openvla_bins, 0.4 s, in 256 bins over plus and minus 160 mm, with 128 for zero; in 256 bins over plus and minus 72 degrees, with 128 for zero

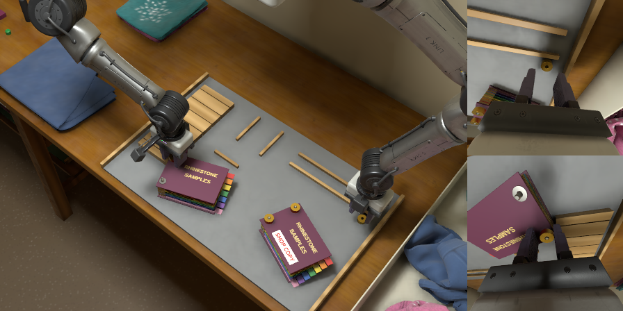R -148 1 1584, -1 59 81, -79 -50 35, 30. L 309 131 1511, -1 58 81, 76 53 -37, 34. Base. Camera 2185, 0 -58 -81

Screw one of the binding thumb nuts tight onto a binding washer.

128 128 127 128 110 102 65 128 128 128 128 128 128 93 128 128 128
